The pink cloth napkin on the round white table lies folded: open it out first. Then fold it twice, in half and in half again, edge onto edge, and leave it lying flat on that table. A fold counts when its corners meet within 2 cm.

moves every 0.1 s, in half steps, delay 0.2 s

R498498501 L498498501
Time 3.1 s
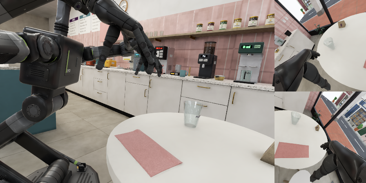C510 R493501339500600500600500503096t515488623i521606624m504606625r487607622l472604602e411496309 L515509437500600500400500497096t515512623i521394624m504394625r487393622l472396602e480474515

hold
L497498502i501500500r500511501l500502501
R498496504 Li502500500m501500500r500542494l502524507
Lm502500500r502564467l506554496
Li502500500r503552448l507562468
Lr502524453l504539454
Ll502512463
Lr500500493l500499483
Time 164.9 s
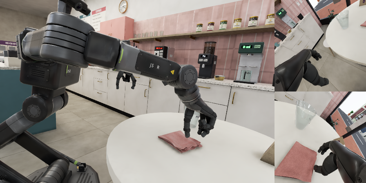C510 R555555371498600499593502537057t515511625i524583626m506583625r490540566l478539559e463490333 L485532464503600501405503468076t515499625i523408626m506408625r490459566l479461560e474468532

R494502501497496499500m500503500
R494502501498496497500
R493502500498496497500
R493502500499496498500
R494504501499496498500
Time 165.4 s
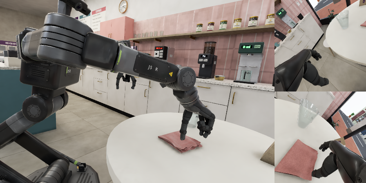C510 R554556370500600497591501541080t515500625i524594626m506594626r490540566l478539559e462491332 L485532464503600501405503468076t515499625i523408626m506408625r490459566l479461560e474468532

R494504501496494498500
R496502500
R494502499499496498500
R494502499499496498500
R496500500
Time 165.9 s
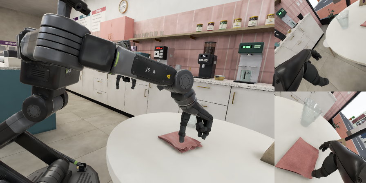C510 R553558370502600495590500545080t515500625i524594626m506594626r490540566l478539559e461491331 L485532464503600501405503468076t515499625i523408626m506408625r490459566l479461560e474468532

R497500502499498498500
R496500500499498498500
R496500500
R497498502
hold
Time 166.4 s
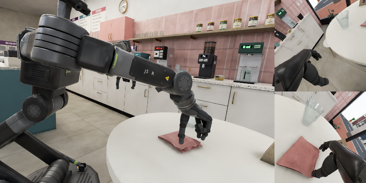C510 R552559369503600494589500546080t515500625i524594626m506594626r490540566l478539559e460492331 L485532464503600501405503468076t515499625i523408626m506408625r490459566l479461560e474468532

hold
R498506501
R498514501
R498514501
R500510500499500498500
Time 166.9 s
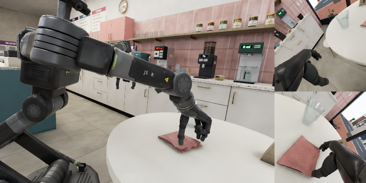C510 R552561369503600494589500546080t515500625i524594626m506594626r490540566l478539559e460493331 L485532464503600501405503468076t515499625i523408626m506408625r490459566l479461560e474468532

R500508500
R500508500
R500506500t501503500m500499500
R499502498t501507501i500497500m500496500r500501498l501500498
Rt501509501i500496501m500495500r500500497
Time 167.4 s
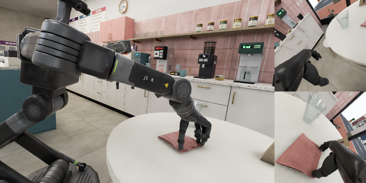C510 R553564369504600494589500546079t515500625i524594626m506594626r490540566l478539559e461494331 L485532464503600501405503468076t515499625i523408626m506408625r490459566l479461560e474468532

R498498501t500506500i500496500l501501497
Rt500502500i500498500r500500497
Rt500499500r500500497l500500498
Rt500499500m500499500r500501498l500500498
Rt500499500l500500499
Rr500501501l500500501
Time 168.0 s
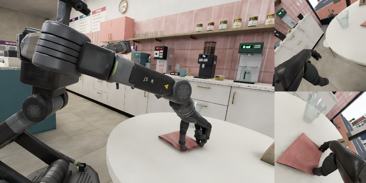C510 R553564369504600494589500546069t515505625i523590626m506589626r490541562l479540556e461494331 L485532464503600501405503468076t515499625i523408626m506408625r490459566l479461560e474468532

Rt500498500
Rm500501500r500500502l500500502
Rr500500502
Ri500501500
Rl500500501
Rr500500501
Rt500499499
Rl501500501
hold
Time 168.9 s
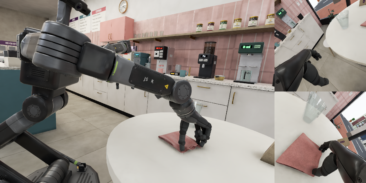C510 R553564369504600494589500546070t515505625i523591626m506589626r490541564l478540558e461494331 L485532464503600501405503468076t515499625i523408626m506408625r490459566l479461560e474468532

hold
R498492501r500500501
R498488501
R498478501
R497468502
R493456500t500496500i500503500m500505500r500499501l500499501e490480492
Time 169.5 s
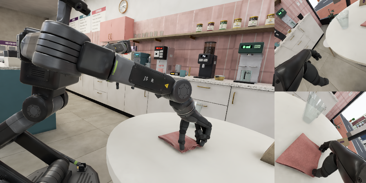C510 R553563369504600494589500546071t515504624i523591626m506589626r491541565l479540559e460494331 L485532464503600501405503468076t515499625i523408626m506408625r490459566l479461560e474468532

R486452497e485476488
R482454495e484480486
R483462492e485484488
R491478496
R496490500
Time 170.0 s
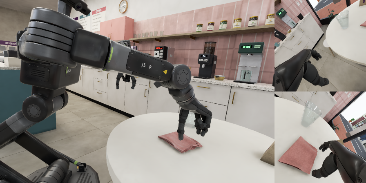C510 R550551367504600494589499546079t515500624i524593626m506594626r491540566l479539560e457488328 L485532464503600501405503468076t515499625i523408626m506408625r490459566l479461560e474468532

hold
hold
R478476502503502498500t500497500i500503500m500503500
R454452503507506496500t500491500i500509500m500508500
R436440503508510495500t500488499m500512500
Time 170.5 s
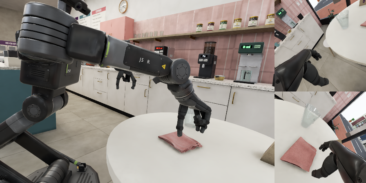C510 R548549367504600495589499546080t515500624i524594626m506595626r491540566l479539560e455488326 L486532464503600501405503468076t515499625i523408626m506408625r490459566l479461560e474468532

R425442505507510496500i500507499
R419446506507510496500i500504499
R413452508508510495500i500503499
R408460508508510495500
R407464509506508494500
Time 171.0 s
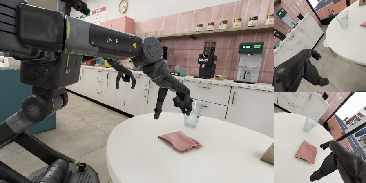C510 R525534368510599502593490536096t515488623i524605625m506607626r491540566l479539560e435486315 L485532464503600501405503468076t515499625i523408626m506408625r490459566l479461560e474468532

R407470509506508494500
R409478510504508495500
R427486508502504496500
R450492508501502497500
R474496504502502499500
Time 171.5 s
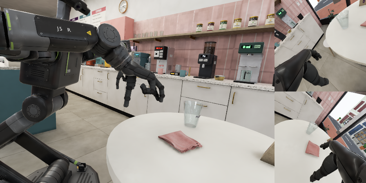C510 R503528370517598505594482529096t515488623i524605625m506607626r491540566l479539560e414490309 L485532464503600501405503468076t515499625i523408626m506408625r490459566l479461560e474468532

hold
hold
R499498503
hold
hold
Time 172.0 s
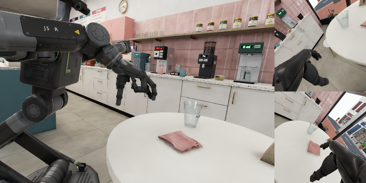C510 R501527370517598506594482528096t515488623i524605625m506607626r491540566l479539560e411490309 L485532464503600501405503468076t515499625i523408626m506408625r490459566l479461560e474469532

hold
hold
hold
hold
hold
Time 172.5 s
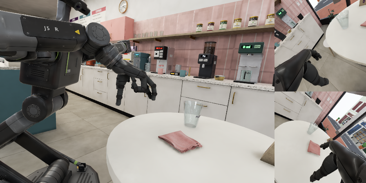C510 R501527370517598506594482528096t515488623i524605625m506607626r491540566l479539560e411490309 L485532464503600501405503468076t515499625i523408626m506408625r490459566l479461560e474468532

hold
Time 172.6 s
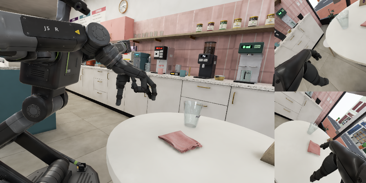C510 R501527370517598506594482528096t515488623i524605625m506607626r491540566l479539560e411490309 L485532464503600501405503468076t515499625i523408626m506408625r490459566l479461560e474468532

hold
hold
hold
hold
hold
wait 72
done
